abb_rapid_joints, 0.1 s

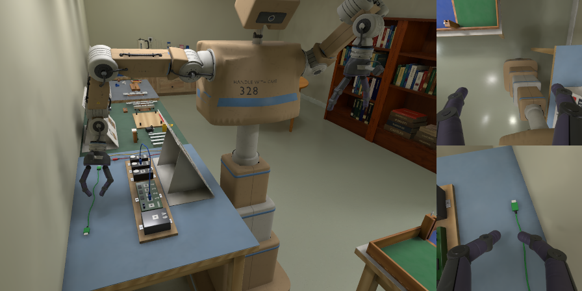R joints -25 99 -89 96 56 -7 -163, 108 -655 100, 52 -16 -84, -29 -96 0, 25, tips 0 -21 146, 0 21 147. L joints 137 11 -111 86 -84 47 -111, 380 152 450, 0 0 -100, 0 -100 0, 126, tips 0 75 146, 0 -74 147. Torso joints 628. Base. Camera 1049 -574 705, -84 34 -43, 36 93 4
T_ROB_R: MoveAbsJ [-24.8,99.2,-89.5,95.6,55.6,-7.3,-162.6], vmax, fine, tool0;
T_ROB_R: g_MoveTo 25.4;
T_ROB_R: Set_thumb [0.0,-21.2,145.5];
T_ROB_R: Set_index [0.0,20.8,146.5];
T_ROB_L: MoveAbsJ [137.3,10.6,-111.4,86.0,-83.8,46.7,-111.1], vmax, fine, tool0;
T_ROB_L: g_MoveTo 126.1;
T_ROB_L: Set_thumb [0.0,74.6,146.0];
T_ROB_L: Set_index [0.0,-74.1,146.5];
Set_torso [628.4];
Set_base [0.0,0.0,0.0];

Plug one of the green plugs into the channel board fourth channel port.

T_ROB_R: MoveAbsJ [-23.7,92.8,-88.5,83.2,59.7,-1.5,-163.8], vmax, fine, tool0;
T_ROB_R: g_MoveTo 25.8;
T_ROB_R: Set_thumb [0.0,-21.4,145.6];
T_ROB_R: Set_index [0.0,21.1,146.6];
